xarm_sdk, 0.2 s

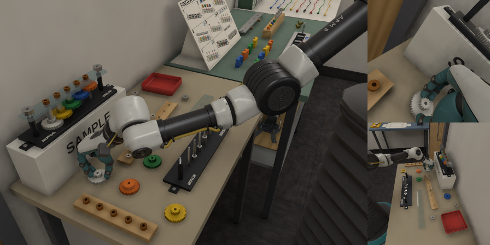R 658 -320 22, 4 -1 -100, 84 -54 4, 28, tips 15 18 124, 24 59 126, 6 63 125, -10 40 66, -21 39 60. Base. Camera 605 302 608, -23 -77 -59, -96 28 0
arm.set_servo_cartesian([657.8, -319.6, 22.4, 177.7, -1.1, 57.2])
arm.set_gripper_position(249)
arm.move_thumb(15.3, 18.1, 123.7)
arm.move_index(24.1, 59.0, 125.8)
arm.move_middle(6.3, 63.3, 124.8)
arm.move_ring(-9.8, 39.9, 66.4)
arm.move_little(-21.2, 39.1, 59.5)
base.move(0.0, 0.0, 0.0)

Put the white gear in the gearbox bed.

arm.set_servo_cartesian([656.1, -317.9, 22.3, 177.8, -1.1, 57.2])
arm.set_gripper_position(203)
arm.move_thumb(15.3, 22.9, 124.6)
arm.move_index(24.1, 59.2, 125.9)
arm.move_middle(6.3, 63.5, 124.8)
arm.move_ring(-9.8, 40.0, 66.6)
arm.move_little(-21.0, 38.3, 59.5)
base.move(0.0, -0.1, 0.0)
